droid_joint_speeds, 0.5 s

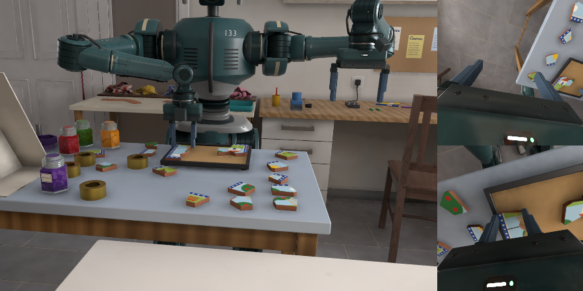R joints 88 29 -104 134 -102 80 -69, 269 -74 32, 0 0 -100, 8 100 0, 49. L joints 103 76 -86 107 -82 105 -148, 397 391 202, 0 0 -100, 0 -100 0, 110. Torso joints 355. Base. Camera 1405 65 343, -96 -3 -27, -3 100 2

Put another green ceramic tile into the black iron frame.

[0.00, 0.00, 0.00, 0.00, 0.00, 0.00, 0.00, 0.37, 0.00, 0.00, 0.00, 0.00, 0.00, 0.00, 0.00, 0.00, 0.000, 0.000, 0.000, 0.000]
